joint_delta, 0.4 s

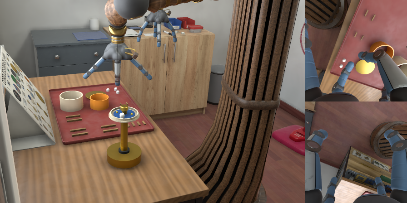R joints 105 106 -123 142 72 -57 -53, 297 -500 160, 0 0 -100, 0 100 0, 195, tips 0 -110 179, 109 0 179, 0 109 179, -109 0 179. L joints 31 84 -112 117 74 -73 -2, 529 42 106, 0 0 -100, 3 100 0, 25, tips 0 22 179, 146 0 158, 0 -23 179, -146 0 157. Torso joints 422. Base. Camera 521 1506 681, -10 -90 -42, -100 9 4

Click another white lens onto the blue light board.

R500500500501499500501500t500500500i500500500m500500500r500500500 L394466495419489512415501t500499500i500500500m500500500r501500501 B500500500
